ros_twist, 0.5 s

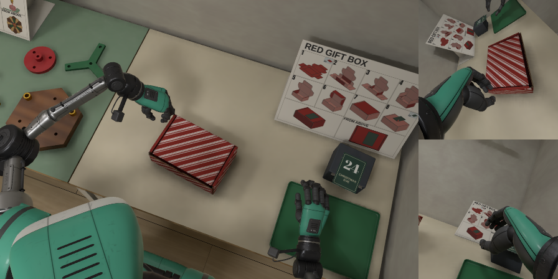R 494 -387 119, 81 32 -49, 53 -6 85, 36, tips 15 21 124, 21 73 125, 4 72 125, -13 73 122, -27 75 109. L 555 91 140, 0 4 -100, -29 96 4, 16, tips 16 -31 124, 21 -61 125, 4 -62 125, -13 -54 122, -28 -58 109. Base. Camera 91 -219 1226, 38 12 -92, 34 -94 2

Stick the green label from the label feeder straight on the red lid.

right_twist: {linear: {x: 0.045, y: -0.199, z: -0.053}, angular: {x: -0.38, y: -0.04, z: -0.60}}
right_gripper: {position: 0.036}
right_thumb: {thumb_x: 0.000, thumb_y: 0.000, thumb_z: 0.000}
right_index: {index_x: 0.000, index_y: 0.000, index_z: 0.000}
right_middle: {middle_x: 0.000, middle_y: 0.000, middle_z: 0.000}
right_ring: {ring_x: 0.000, ring_y: 0.000, ring_z: 0.000}
right_little: {little_x: 0.000, little_y: 0.000, little_z: 0.000}
left_twist: {linear: {x: 0.026, y: 0.048, z: 0.001}, angular: {x: 0.07, y: 0.01, z: -0.50}}
left_gripper: {position: 0.000}
left_thumb: {thumb_x: -0.001, thumb_y: -0.015, thumb_z: 0.000}
left_index: {index_x: 0.000, index_y: 0.012, index_z: 0.000}
left_middle: {middle_x: 0.000, middle_y: 0.012, middle_z: 0.000}
left_ring: {ring_x: 0.000, ring_y: 0.000, ring_z: 0.000}
left_little: {little_x: 0.000, little_y: 0.003, little_z: 0.000}
cmd_vel: {linear: {x: 0.000, y: 0.000}, angular: {z: 0.000}}
